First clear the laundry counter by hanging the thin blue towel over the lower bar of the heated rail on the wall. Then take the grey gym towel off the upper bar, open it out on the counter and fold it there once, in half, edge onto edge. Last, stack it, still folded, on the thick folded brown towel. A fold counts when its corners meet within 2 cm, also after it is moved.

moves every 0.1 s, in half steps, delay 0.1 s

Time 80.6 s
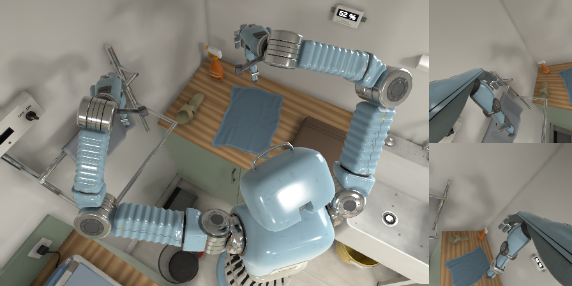C562 R522660402500600500475500597108t516523626i525655627m507655627r489656622l472656603e600646365 L431676378500600500525500403108t516477626i525345627m506345627r489344622l472344603e421690301

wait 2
Lr500512503l500503502
Lr499547501l502530515
Li501500500r500579478l507571508
Lr501577450l509588473
Lr501545452l505562449
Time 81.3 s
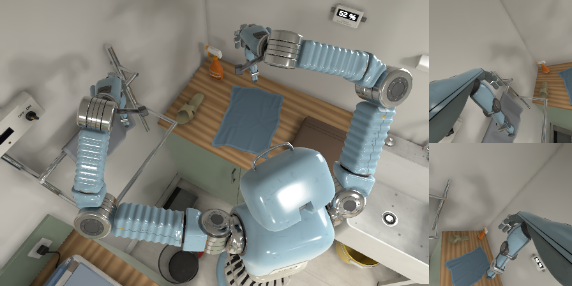C562 R522660402500600500475500597108t516523626i525655627m507655627r489656622l472656603e600646365 L431676378500600500525500403108t516477626i525345627m506345627r488391622l474376618e421690301

Lr502515471l502525456
Lr501502492l500503477
Lr501501497
Lr500500497l501499496
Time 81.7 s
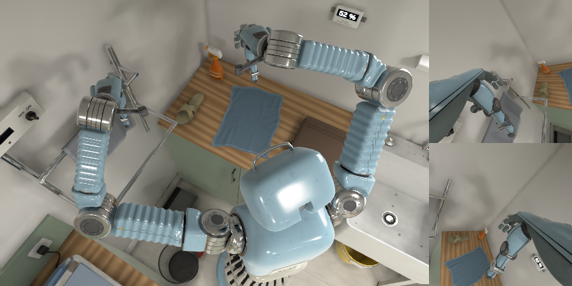C562 R522660402500600500475500597108t516523626i525655627m507655627r489656622l472656603e600646365 L431676378500600500525500403108t516477627i526345627m506345627r490437574l479439568e421690301

Ll501500497
Rr499482504l501494505 Lr500500499
Rr499441497l503464516
Ri501500500r501416469l507422503
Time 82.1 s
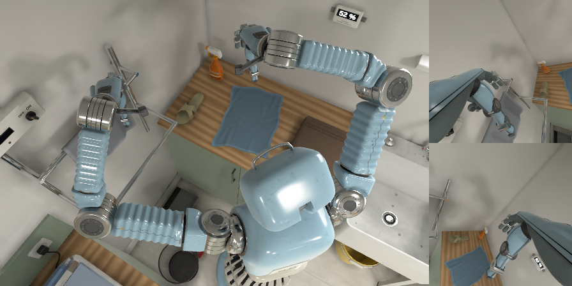C562 R522660402500600500475500597108t516523626i525655627m507655627r488646625l472653606e600646365 L431676378500600500525500403108t516477626i526345627m506345627r490437571l479439563e421690301

Rr502430453l508414467 Ll501500500
Rr502466456l506443447
Rr501490476l501481456
Rl501498483
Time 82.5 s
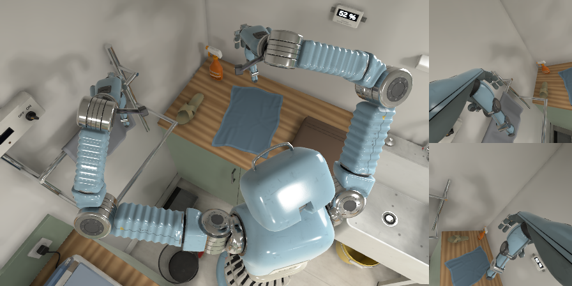C562 R522660402500600500475500597108t516522627i526655627m507655627r490565578l480560575e600646365 L431676378500600500525500403108t516477626i526345627m506345627r490437572l479439563e421690301

Rt500500499r501498496l501501494
Rl501500497
R503506503t500505500i500494500m500494500r500500498 L506504504t500495500i500506500m500506500
R516538526t500508502i500488500m500488500 L531534531500502500500t500492502i500512500m500512500e500502500
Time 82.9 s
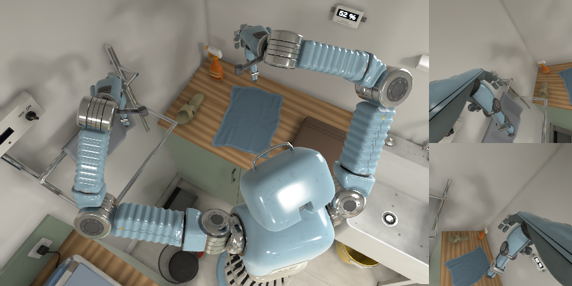C562 R522660402500600500475500597108t516524626i526655627m507655627r491563572l479561564e600646365 L431676378500600500525500403108t516477626i526345627m506345627r490437572l479439563e421690301

R528574551497502499500t500510501i500488500m500488500 L557566560498504501500t500490501i500512500m500512500e499510515
R537594565496504500500t500510500i500488500m500488500 L571582576498504501500t500490500i500512500m500512500
R538594567496502500500t500512500i500488500m500488500 L575584579498506501500t500487500i500512500m500512500
R535594564496502500500i500488500m500488500 L574582570498506501500i500512500m500512500
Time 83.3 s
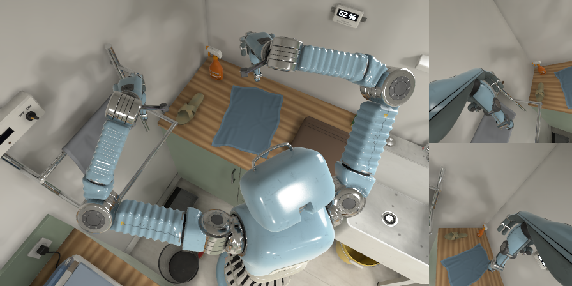C562 R528676412501600498477502597088t516536628i526640627m506640627r490563572l479560563e607653370 L443691391499600499523499403089t516465628i526360627m506360627r490437572l479439563e421693305

R533592558496502500500i500488500m500488500 L573580562i500512500m500512500
R534592556497502499500t500505498i500488500m500488500e536542516 L574582555500504500500t500494498i500512500m500512500
R536594557499504498500t500505500i500489500m500489500 L578582554499506498500t500494500i500511500m500511500
R537594559t500511500i500495500m500495500 L579582549499506498500t500489500i500505500m500505500
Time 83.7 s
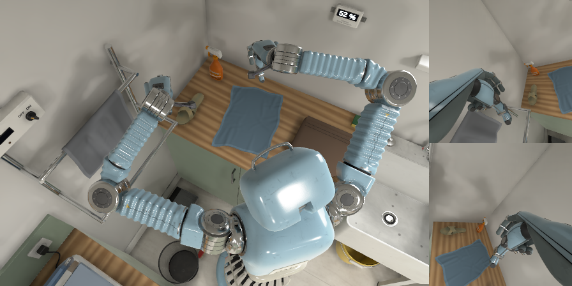C562 R534694424501600496478504597068t516542628i526626627m506627627r490563572l479560563e615663375 L457706403499600497520498402067t516458628i526374627m506373627r490437572l479439563e423700319

R535592559500502500500t500512500i500497500m500496500 L578584543500506500500t500488500i500503500m500504500
R535592557500502500500t500512500 L580584536t500488499
R536592557501504502500t500501500i500497500m500497500l501500499e523544510 L580582532500504500500t500499500i500503500m500503500
R538594556t500505500i499494499m500494499r500500497l501500497e523542509 L582582525500506500500t500495500i499506499m500506499r500500497l501500497
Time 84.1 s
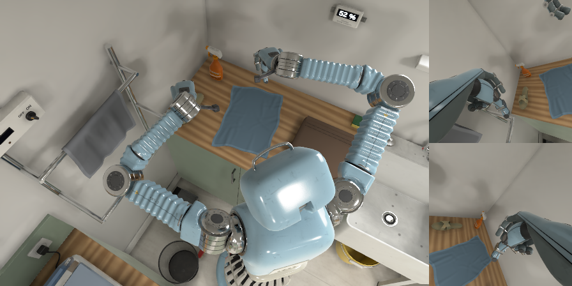C562 R542717439502600495480505598047t516556628i526620627m506619627r490563572l479560563e621674379 L476727414499600497516497401046t516443628i526380627m506381627r490437572l479439563e428710332

R538594556503502501500t500501500i500499500m500499500r500500499l501500500e519546510 L584582519502506499500t500499500i500501500m501500500r500500501l501500500
R538594556504502500500t500508500i500497500m500497500r500500497l501500498e514544510 L587582514502504499500t500497500i500498500r500500501
R538594554t500502500i500503501m500504501r500500502l501500501 L586584512502504499500
R536592555504504500500 L587584510502504499500
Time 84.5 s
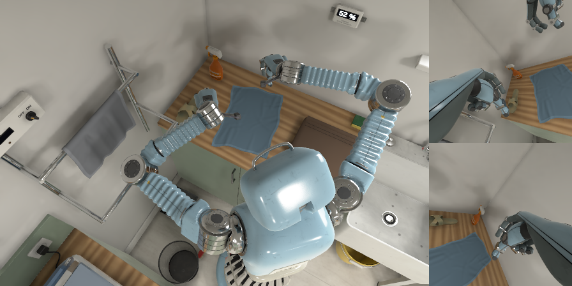C562 R550738451501600496482504598040t516559628i526616627m506616627r491563570l479561561e625683381 L495745419499600497512497401043t516442628i525382627m507382627r491437572l479439563e436720343

R536594557i500503500 L586584508502506499500
R536594557504502500500 L586584508
R538594556505502502500 L586582508501504497500
R538594556505504502500e492550514 L586582508501506497500
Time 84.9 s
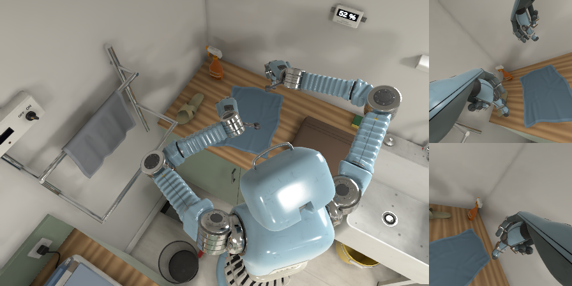C562 R558758463501600498483502599044t516559628i525619627m506619628r491563572l480561563e626694384 L514763421499600498509498400044t516441628i526381627m507381627r491437572l479439563e448732352

R538592556 L586584508502506499500
R534590556504502500500 L587584510502504499500e567542519
R536592557504504500500 L585584510502504499500
R537594559505504502500 L585582510502506499500
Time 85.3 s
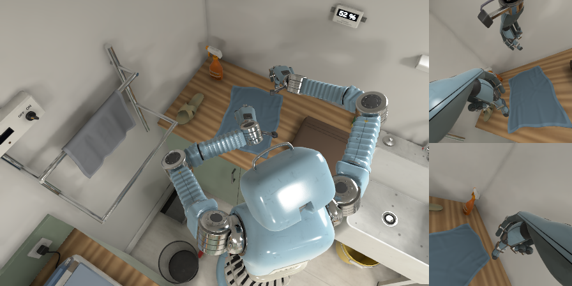C562 R566779476501600500485500599044t516559628i525619627m506620628r491563572l480561563e623706387 L533782424499600499506499400044t516441628i526381627m507381627r491437572l479439563e462742357

R536594557 L586584508
R536592557506504500500 L586584508501504497500
R533586554 L580578508504504499500e573530500
R519552533504502500500 L547546506502504499500e545514500
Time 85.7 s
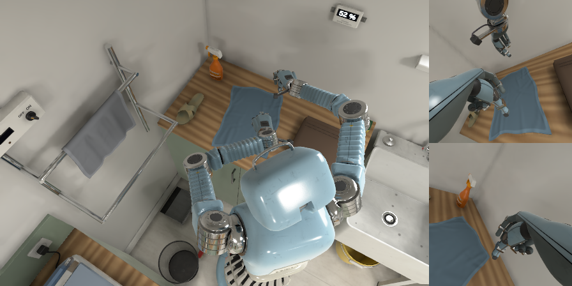C562 R574797486500600501487498599044t516559628i525619627m506620628r491563572l480561563e615721390 L550798426500600499503499400044t516441628i526381627m507381627r491437572l479439563e480752358

R506514515 L514514503e513504499
hold
hold
hold
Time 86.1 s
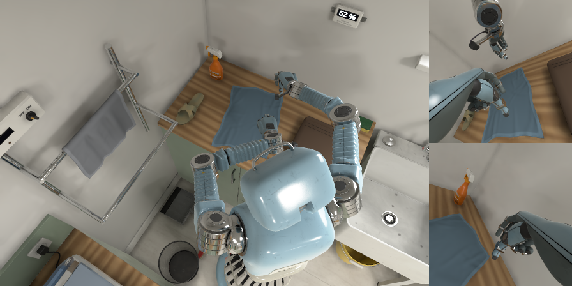C562 R576804491500600503487497599044t516559628i525619627m506620628r491563572l480561563e610727391 L556804426500600500501500400044t516441628i526381627m507381627r491437572l479439563e486753359

hold
hold
R498496501
hold
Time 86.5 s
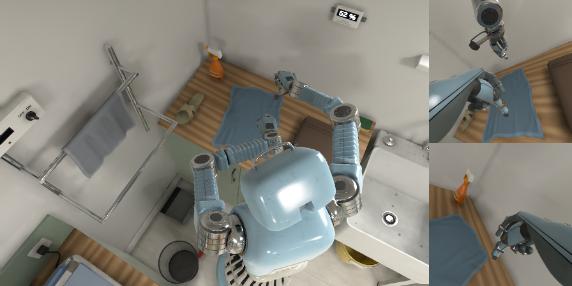C562 R576804491500600503487497599044t516559628i525619627m506620628r491563572l480561563e610727391 L556804427500600500501500400044t516441628i526381627m507381627r491437572l479439563e485753359

hold
hold
L499500498
R499506498e502512499 L499506498e502524489
R499518498e507534495 L499518498e509552477
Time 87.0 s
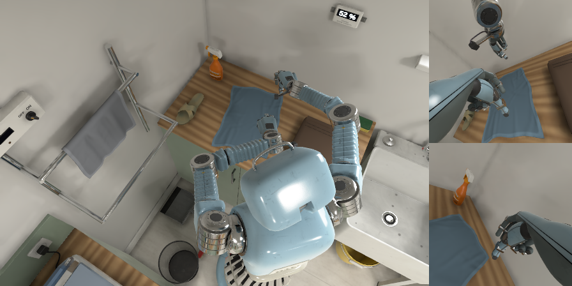C562 R576804491500600503487497599044t516559628i525619627m506620628r491563572l480561563e610727391 L556804427500600500501500400044t516441628i526381627m507381627r491437572l479439563e485753359

R499532498e510556492 L500532500e511572472
R502544499e507568491 L500542500e513578472
R500554500e501574491 L499552498e515580471
R500548500e502566493 L497548499e512570476
